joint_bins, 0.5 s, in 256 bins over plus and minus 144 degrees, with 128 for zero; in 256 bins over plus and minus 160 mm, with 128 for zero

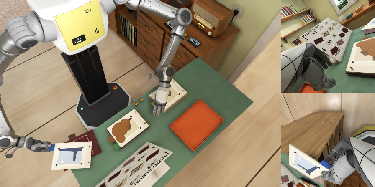R joints -26 48 -9 69 -44 56 -127, 335 -471 7, 62 78 8, 7 5 -100, 17, tips 15 28 134, 17 74 135, 7 47 79, -11 43 71. L joints 40 57 -79 109 -1 -17 63, 572 115 118, 22 -26 -94, -61 72 -34, 36, tips 14 -24 134, 26 -76 135, 7 -77 135, -11 -44 71. Torso joints 847. Base. Camera 851 -246 1108, -38 32 -87, 63 78 1

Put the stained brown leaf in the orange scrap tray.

128 137 126 130 123 131 131 41 128 128 128 128 128 128 128 128 128 128 128 128 128 128 128 128 128 128 128 89 128 128 128 128 128 128 128 128 128 128 128 128 128 128 128 128
